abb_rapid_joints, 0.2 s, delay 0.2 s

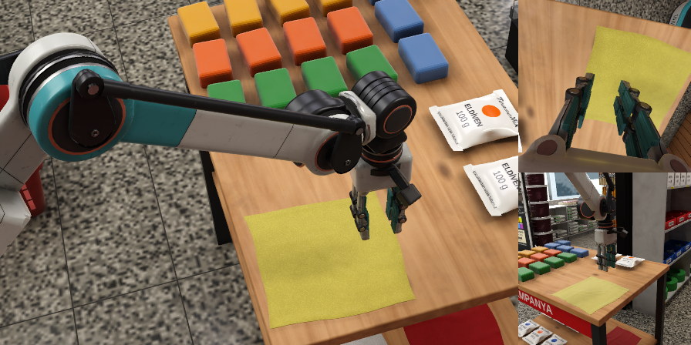R joints 75 54 128 0 90 -71, 224 -715 921, 0 0 -100, 6 100 0, 40. Torso joints 155. Camera -580 -395 2017, 65 -11 -75, -26 -96 -8
MoveAbsJ [74.8,53.5,127.7,0.0,90.1,-71.3], vmax, fine, tool0;
g_MoveTo 40.0;
Set_torso [155.0];

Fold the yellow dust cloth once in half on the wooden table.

MoveAbsJ [74.6,62.3,124.7,0.0,89.5,-70.5], vmax, fine, tool0;
